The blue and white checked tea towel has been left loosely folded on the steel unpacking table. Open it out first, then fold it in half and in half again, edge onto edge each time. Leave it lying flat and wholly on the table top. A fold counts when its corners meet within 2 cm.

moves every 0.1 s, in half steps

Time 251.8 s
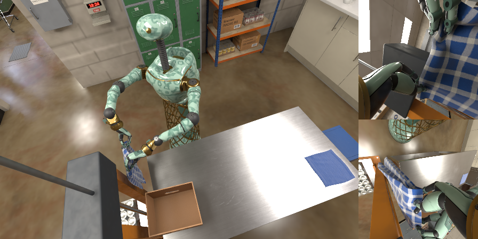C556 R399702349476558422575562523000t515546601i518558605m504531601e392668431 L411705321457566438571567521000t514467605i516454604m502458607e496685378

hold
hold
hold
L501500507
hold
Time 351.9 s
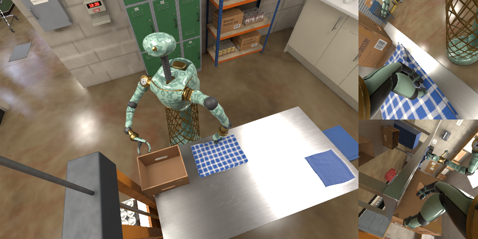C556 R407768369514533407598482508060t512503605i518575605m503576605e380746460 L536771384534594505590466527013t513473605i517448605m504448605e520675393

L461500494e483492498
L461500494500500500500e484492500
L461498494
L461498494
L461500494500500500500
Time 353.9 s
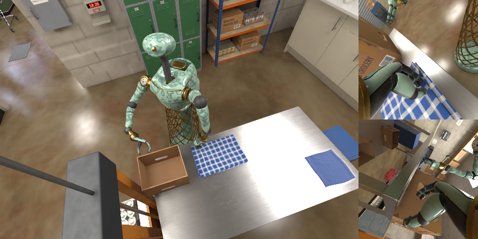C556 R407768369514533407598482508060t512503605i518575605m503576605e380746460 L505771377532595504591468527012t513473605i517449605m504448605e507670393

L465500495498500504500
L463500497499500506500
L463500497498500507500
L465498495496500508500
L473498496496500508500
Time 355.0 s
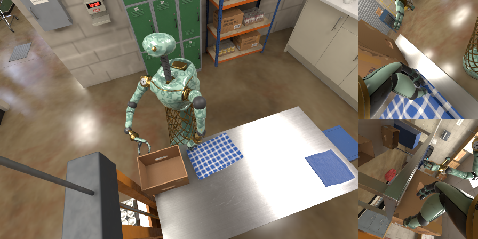C556 R407768369514533407598482508060t512503605i518575605m503576605e380746460 L493771374525597502593476528012t513473605i517448605m504448605e505671392

L501500504494498515500
L505502506490496529500
L509504505488494533500
L508504504488494533500
L505504503492496528500
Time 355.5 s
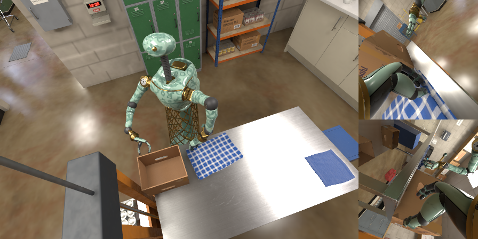C556 R407768369514533407598482508060t512503605i518575605m503576605e380746460 L494772374498600494594504533012t513473605i517448605m504448605e521676393

L504504505494496524500
L501502504494496518500
L500500503496498514500
hold
hold
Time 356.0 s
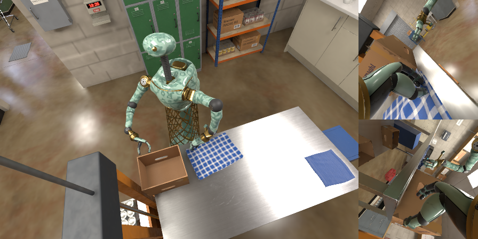C556 R407768369514533407598482508060t512503605i518575605m503576605e380746460 L494772374485598491592517535013t513473605i517448605m504448605e527681393

hold
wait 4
L500500503496500508500
L501502504494500515500
hold
hold
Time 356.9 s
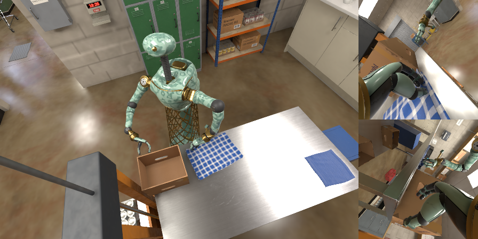C556 R407768369514533407598482508060t512503605i518575605m503576605e380746460 L494773374479597488591524534012t513473605i517448605m504448605e530683393

L500498503
hold
hold
L500500503
Lt500504500i500496500m500496500
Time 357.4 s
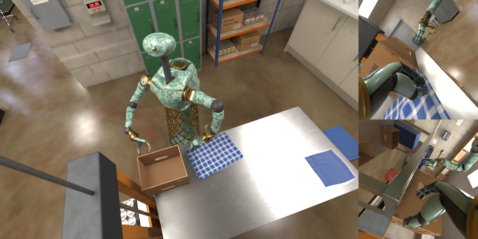C556 R407768369514533407598482508060t512503605i518575605m503576605e380746460 L494773374479597488591524534013t513473605i517448605m504448605e530683393

L498500501t500512500i500487500m500488500
L496500501500500497500i500488500
L493498501502500493500t500510500m500491500
L492498499502500493500t500507500m500495500
L492500499503500495500t500506499i500498500
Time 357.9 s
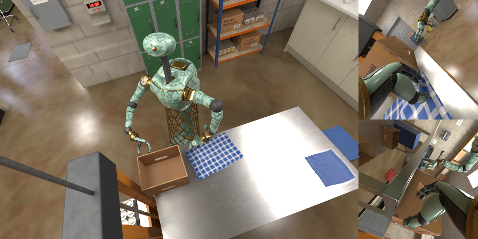C556 R407768369514533407598482508060t512503605i518575605m503576605e380746460 L493773373483598490592520535038t513486605i517436605m504435605e528682393

L493500501503500495500t500503499
L494500502501500494500t500501500m500501500
L494500502t500498500i500501500m499500500
L493498501500500497500t501492500i500504500m500502500
Lt501486498i500508499m500503499
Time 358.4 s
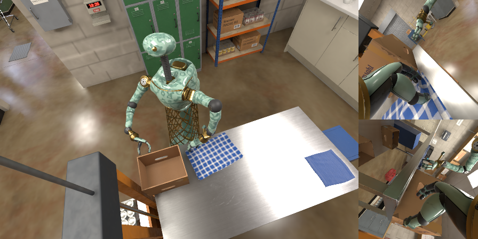C556 R407768369514533407598482508060t512503605i518575605m503576605e380746460 L492773373487599491592515535034t513484604i517438605m503436605e526681393

L497500503t501485498i500509499m500505499
Lt500491499i500506499
Lt500498500i500502500m500503500
Lt499502501m500502500
L500496503t499504501i500499501m500502501
L501480504
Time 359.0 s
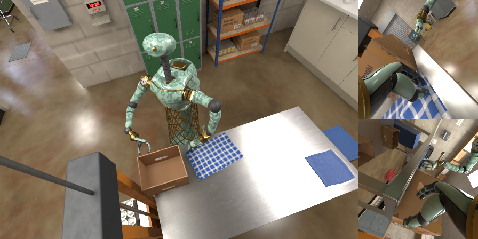C556 R407768369514533407598482508060t512503605i518575605m503576605e380746460 L491773373487599491592515535020t513475603i517444605m503441605e526680392

L505466503500500497500e487468513
L526466499498496494500m500501500
L551472496497494490500t500509501i500492500m500494500
L570478494497494487500
L550488495498496491500
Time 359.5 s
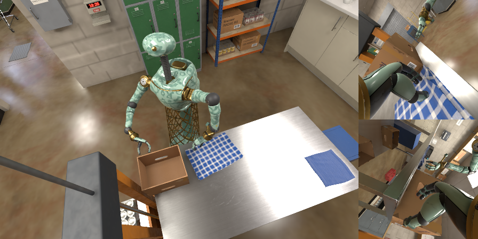C556 R407768369514533407598482508060t512503605i518575605m503576605e380746460 L502765371494599489592510538032t513482604i517438605m503438605e523672397

L517496499
hold
hold
L514498498503496497500
L532498492506494495500
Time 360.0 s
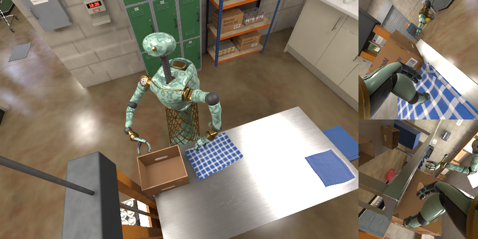C556 R407768369514533407598482508060t512503605i518575605m503576605e380746460 L506764370496599490591508540037t513485605i517436605m503436605e522671397

L547500484508492491500
L560502478509488489500
L573502473513484487500
L581500469514484486500
L581502469513484484500
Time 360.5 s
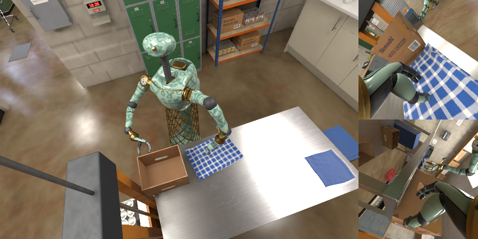C556 R407768369514533407598482508060t512503605i518575605m503576605e380746460 L524764363507600501586494550037t513485605i517436605m503436605e519676392

L581506472513484484500
L573508475510486487500e516542482
L559512480507488489500
L544516487505492493500
L529520494
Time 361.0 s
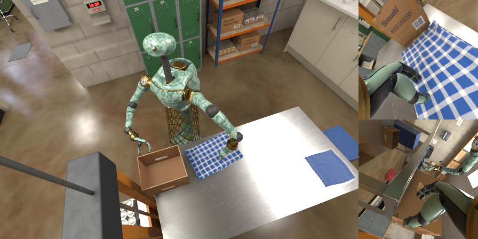C556 R407768369514533407598482508060t512503605i518575605m503576605e380746460 L543767356516598513579480558037t513485605i517436605m503436605e522686387

L519518497
L510512499499500498500
hold
L500500503
hold
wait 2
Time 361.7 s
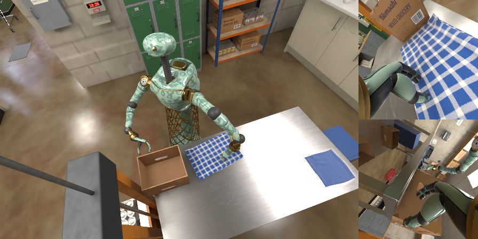C556 R407768369514533407598482508060t512503605i518575605m503576605e380746460 L546771355517598513578479558037t513485605i517436605m503436605e524690387

L497504503499500498500
L497508503
L498506504
L498506504
L498506504
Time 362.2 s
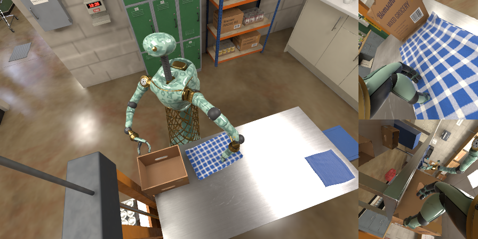C556 R407768369514533407598482508060t512503605i518575605m503576605e380746460 L545772355517598512578479558037t513485605i517436605m503436605e525691387

L500504503
L500502503
L498504504
L498504504
L500498503
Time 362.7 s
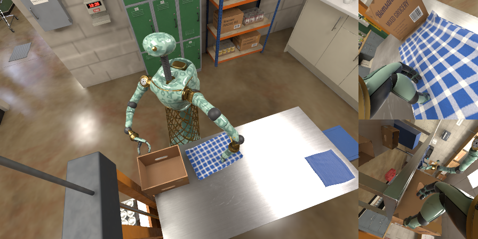C556 R407768369514533407598482508060t512503605i518575605m503576605e380746460 L545773355517598512578479559036t513485605i517436605m503437605e525692387

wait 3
Li501499501
hold
L498500504
Li500499500
L503500500
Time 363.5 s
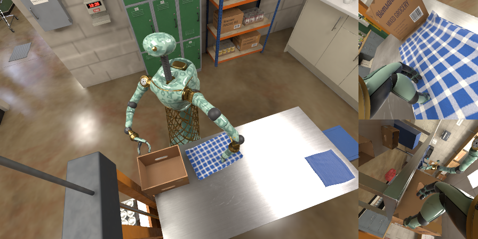C556 R407768369514533407598482508060t512503605i518575605m503576605e380746460 L545773355517598512578479559037t513485605i518436606m503436605e525692387

L509500495
L515500487
L523500481
L525500477
L525500477
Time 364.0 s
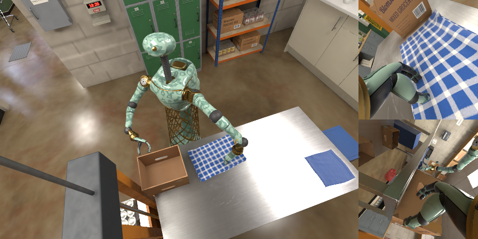C556 R407768369514533407598482508060t512503605i518575605m503576605e380746460 L550773350517598512578479558037t513485605i518436606m503436605e528699386

L520502481
L515500487
hold
L501500502i499499499
hold
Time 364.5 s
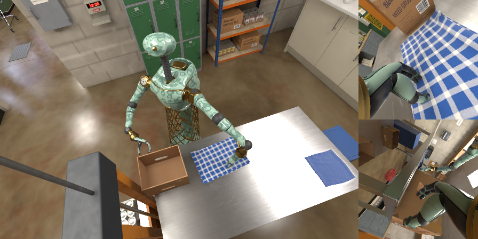C556 R407768369514533407598482508060t512503605i518575605m503576605e380746460 L554773346517598512578479558037t513485605i518436605m503436605e531706388

hold
hold
hold
L499482506t500509500i500490501m500490501
L499464506t500512500i500485500m501485500
L504450515497496500500t500510500i500490500m500489500
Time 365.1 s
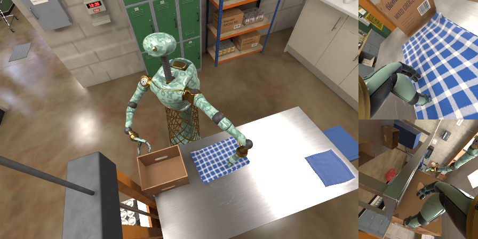C556 R407768369514533407598482508060t512503605i518575605m503576605e380746460 L555770346517598512578479559052t513492605i517427605m503428606e531703388

L511440525492494499500i500497500m500496500
L519432539487490497500
L528428547487486497500m500501500
L535428551485484497500
L538430555482484497500e505442537
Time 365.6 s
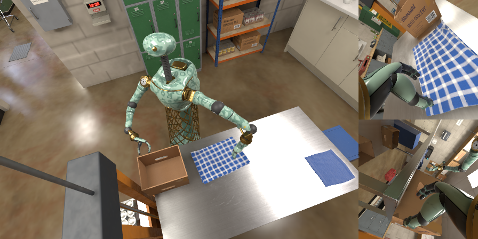C556 R407768369514533407598482508060t512503605i518575605m503576605e380746460 L561751356517598502571486569060t513497605i517424605m503424606e530683393

L539434556483482496500
L539436556485482497500e498466525
L537440550485484497500e493482511
L529448541487486497500e494492502
L523460533490490498500e497498500
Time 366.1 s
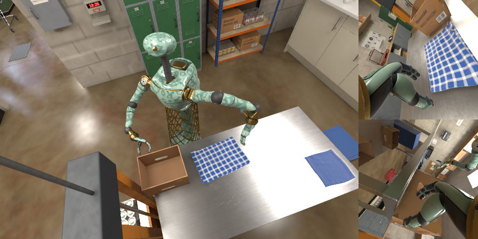C556 R407768369514533407598482508060t512503605i518575605m503576605e380746460 L572734369520597490559497581060t513497605i517424605m504424606e530673401

L518470524492494496500e501498502
L513480518496496498500e501500502
L509486514497496500500e500502497
hold
L498498504
